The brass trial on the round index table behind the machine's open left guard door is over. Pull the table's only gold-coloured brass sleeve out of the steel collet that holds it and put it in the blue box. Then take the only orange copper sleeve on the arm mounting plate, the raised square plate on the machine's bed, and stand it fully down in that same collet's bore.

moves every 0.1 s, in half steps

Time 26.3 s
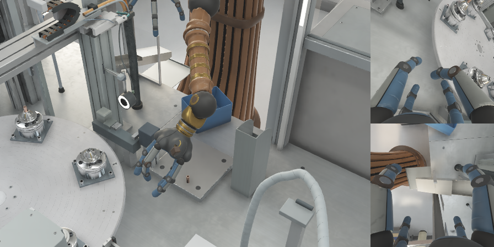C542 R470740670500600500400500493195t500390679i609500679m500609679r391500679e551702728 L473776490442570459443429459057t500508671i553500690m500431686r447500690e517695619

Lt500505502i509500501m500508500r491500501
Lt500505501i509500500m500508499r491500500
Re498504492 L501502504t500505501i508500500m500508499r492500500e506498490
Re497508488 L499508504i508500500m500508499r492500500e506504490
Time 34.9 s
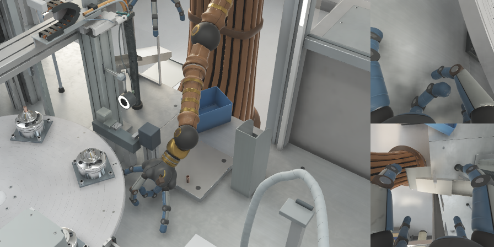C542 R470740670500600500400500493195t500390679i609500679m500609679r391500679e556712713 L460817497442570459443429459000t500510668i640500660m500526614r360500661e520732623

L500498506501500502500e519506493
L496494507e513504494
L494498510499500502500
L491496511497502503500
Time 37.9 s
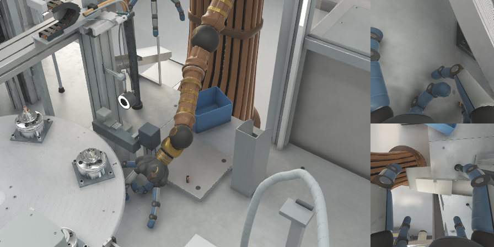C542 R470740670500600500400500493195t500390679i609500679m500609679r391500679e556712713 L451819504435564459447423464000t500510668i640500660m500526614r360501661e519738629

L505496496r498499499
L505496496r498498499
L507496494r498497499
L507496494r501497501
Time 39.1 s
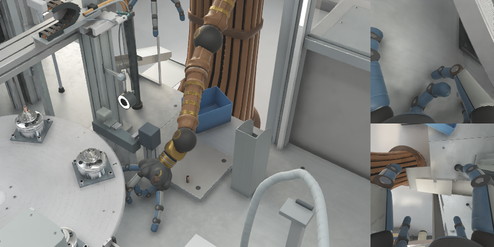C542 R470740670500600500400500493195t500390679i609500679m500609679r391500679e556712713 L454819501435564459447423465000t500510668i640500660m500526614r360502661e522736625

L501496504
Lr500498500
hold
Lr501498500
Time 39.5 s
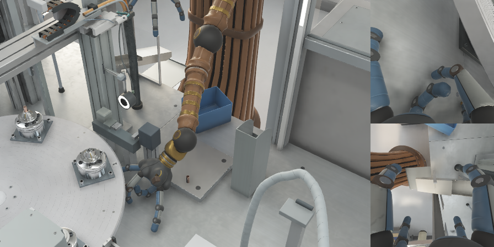C542 R470740670500600500400500493195t500390679i609500679m500609679r391500679e556712713 L454819501435564459447423465000t500510668i640500660m500526614r360500660e522736625

Lr502498501
hold
hold
Lr499500500
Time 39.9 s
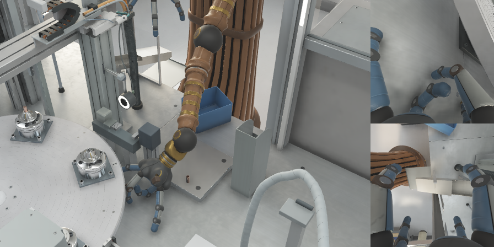C542 R470740670500600500400500493195t500390679i609500679m500609679r391500679e556712713 L454819501435564459447423465000t500510668i640500660m500526614r361499661e522736625

Lr499501499
Lr498502499
Lr499503499e513496488
Lr500501500
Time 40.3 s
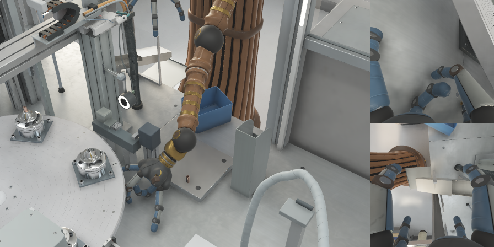C542 R470740670500600500400500493195t500390679i609500679m500609679r391500679e556712713 L454819501435564459446423465000t500510668i640500660m500526614r359501660e523736625

Lr501499500e520500488
hold
Lr500499500e518500489
Lr498499499
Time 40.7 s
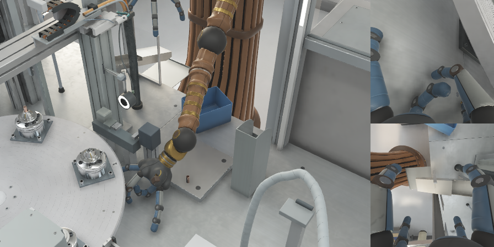C542 R470740670500600500400500493195t500390679i609500679m500609679r391500679e556712713 L454819501435564459446423465000t500510668i640500660m500526614r361500661e526737624

L501494504e510502493
L498490507
L499492511499498498500
L497490511501496498500r501500500
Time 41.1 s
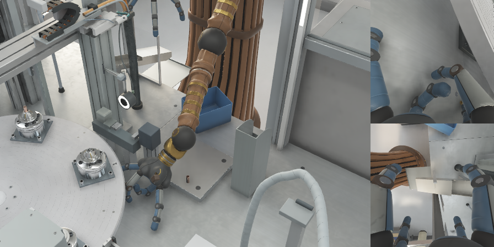C542 R470740670500600500400500493195t500390679i609500679m500609679r391500679e555712713 L454818501436565459446424464000t500510668i640500660m500526614r359500660e526740626

L497492513501494498500
L497496513501494496500
L497498513501494496500
L497492511501494498500
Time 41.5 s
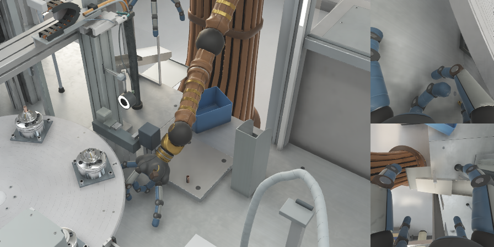C542 R470740670500600500400500493195t500390679i609500679m500609679r391500679e556712713 L453817503440567457446426460000t500510668i640500660m500526614r362500662e524743631

L497496511501496498500
L498496507499496498500
hold
L497496505500500500500
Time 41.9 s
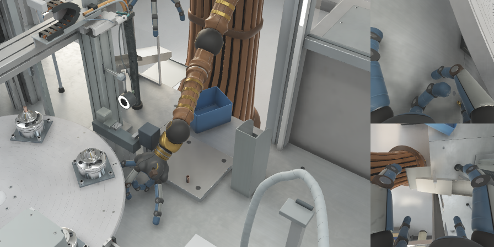C542 R470740670500600500400500493195t500390679i609500679m500609679r391500679e556712713 L453817504441568456446426459000t500510668i640500660m500526614r362500662e523744633

hold
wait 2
L499498504
L499500504
L499502504
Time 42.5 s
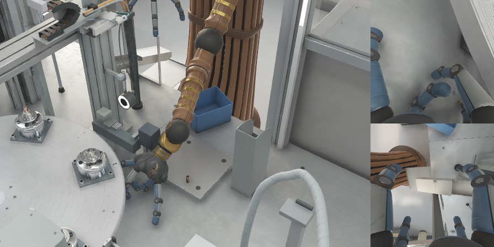C542 R470740670500600500400500493195t500390679i609500679m500609679r391500679e556712713 L452818505441568456446426459000t500510668i640500660m500526614r362500662e523744633

L499502504
L497502505r498500499
hold
L500500500r498499499
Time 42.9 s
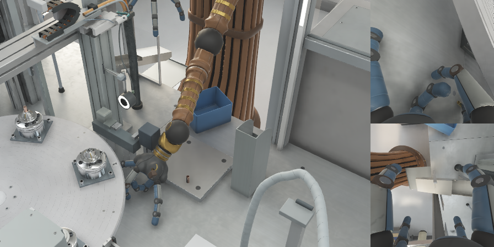C542 R470740670500600500400500493195t500390679i609500679m500609679r391500679e556712713 L452818505441568456446426459000t500510668i640500660m500526614r360501660e523744633

L503500497r498499499
L505498495r499498499
L507496494r501498501
L507496494r503497502
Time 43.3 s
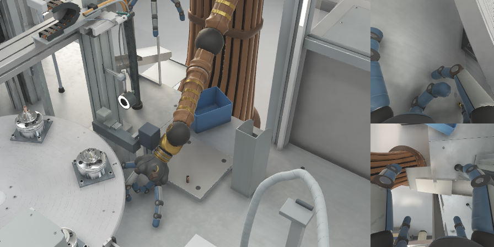C542 R470740670500600500400500493195t500390679i609500679m500609679r391500679e556712713 L453818503441568456446426459000t500510668i640500660m500526614r358500659e524743631

L507498494
L507498494r503499502
L507498494
L505498495r503500502
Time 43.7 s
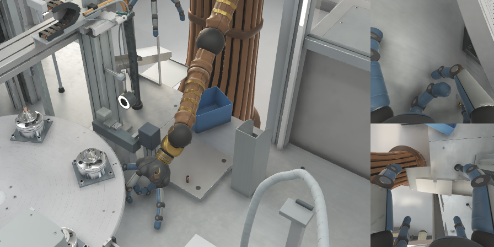C542 R470740670500600500400500493195t500390679i609500679m500609679r391500679e556712713 L454819501441568456447426459000t500510668i640500660m500526614r359500660e524741628

L507498494r503500502
L507498494r503501502
L505498495
L503496497r502499501
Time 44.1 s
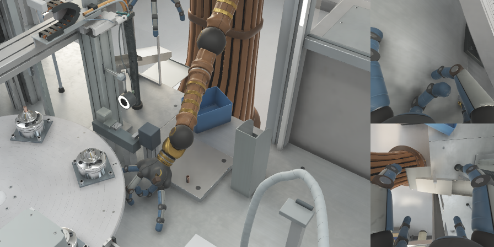C542 R470740670500600500400500493195t500390679i609500679m500609679r391500679e556712713 L456819499441568456446426459000t500510668i640500660m500526614r360501661e525739626

L504496499r502497501
L502496499r500496500
Lr499495499
L501498502r498496499
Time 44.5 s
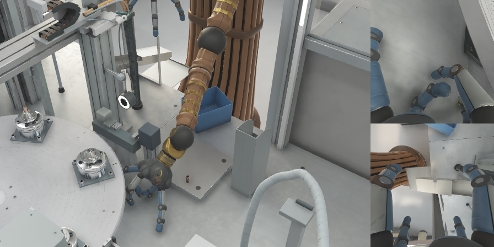C542 R470740670500600500400500493195t500390679i609500679m500609679r391500679e556712713 L456818498441568456447426459000t500510668i640500660m500526614r361499661e525738625

hold
Lr498498499
Lr499500500
Lr501501501
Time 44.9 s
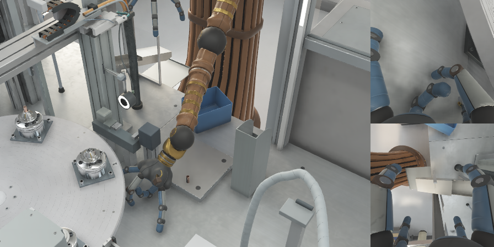C542 R470740670500600500400500493195t500390679i609500679m500609679r391500679e556712713 L456819498441568456447426458000t500510668i640500660m500526614r357499659e526738625

Lr502502501
Lr501502500
Lr502501501
Lr502500501
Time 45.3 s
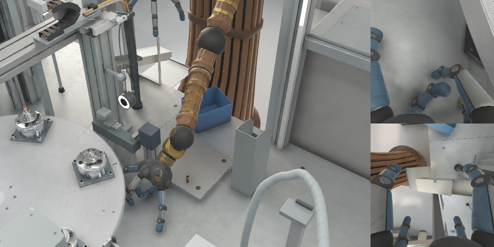C542 R470740670500600500400500493195t500390679i609500679m500609679r391500679e555712713 L456819498441568456446426459000t500510668i640500660m500526614r359502660e525738625

Lr502498501
Lr502496501
Lr501495500
Lr500495500
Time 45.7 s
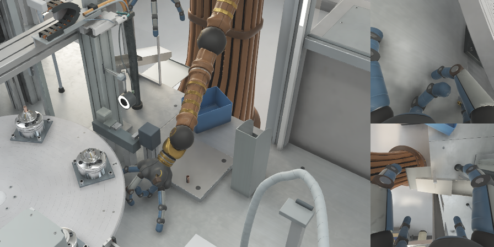C542 R470740670500600500400500493195t500390679i609500679m500609679r391500679e556712713 L456818498441568456446426459000t500510668i640500660m500526614r361500661e525738625

Lr498497499
hold
Lr498499499
Lr499500500
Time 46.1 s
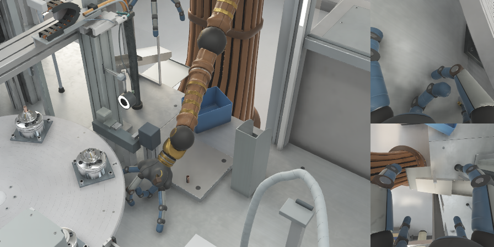C542 R470740670500600500400500493195t500390679i609500679m500609679r391500679e555712713 L456818498441568456447426458000t500510668i640500660m500526614r358499659e526738625

Lr501501501
Lr502502501
Lr501502500
Lr502502501
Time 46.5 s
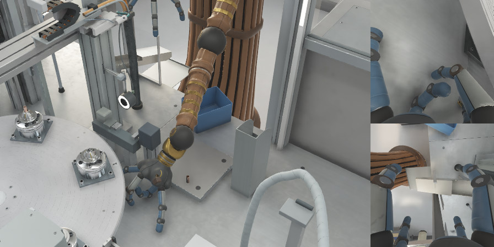C542 R470740670500600500400500493195t500390679i609500679m500609679r391500679e555712713 L456819498441568456446426459000t500510668i640500660m500526614r359502660e525738625

Lr502500501
Lr502498501
Lr502495501
hold
